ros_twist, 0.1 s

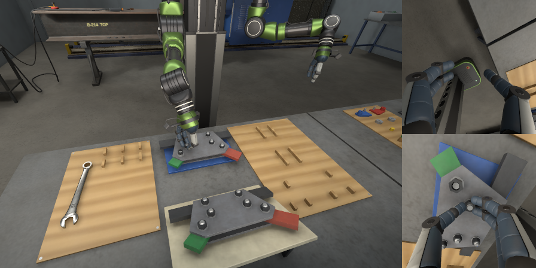R 570 -268 52, -5 -2 -100, -92 -38 5, 8, tips 0 -13 145, 12 12 146, -12 12 146. L 349 452 164, -1 0 -100, 83 -56 0, 55, tips 0 37 146, 12 -35 146, -12 -36 146. Base. Camera 1085 -386 537, -73 25 -63, 29 96 4

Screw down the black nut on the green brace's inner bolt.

right_twist: {linear: {x: 0.000, y: 0.000, z: 0.000}, angular: {x: 0.00, y: 0.00, z: 0.00}}
right_gripper: {position: 0.005}
right_thumb: {thumb_x: 0.000, thumb_y: 0.000, thumb_z: 0.000}
right_index: {index_x: 0.000, index_y: -0.013, index_z: 0.002}
right_middle: {middle_x: 0.000, middle_y: 0.000, middle_z: 0.000}
left_twist: {linear: {x: 0.000, y: 0.000, z: 0.000}, angular: {x: 0.00, y: 0.00, z: 0.00}}
left_gripper: {position: 0.055}
left_thumb: {thumb_x: 0.000, thumb_y: 0.000, thumb_z: 0.000}
left_index: {index_x: 0.000, index_y: 0.000, index_z: 0.000}
left_middle: {middle_x: 0.000, middle_y: 0.000, middle_z: 0.000}
cmd_vel: {linear: {x: 0.000, y: 0.000}, angular: {z: 0.00}}
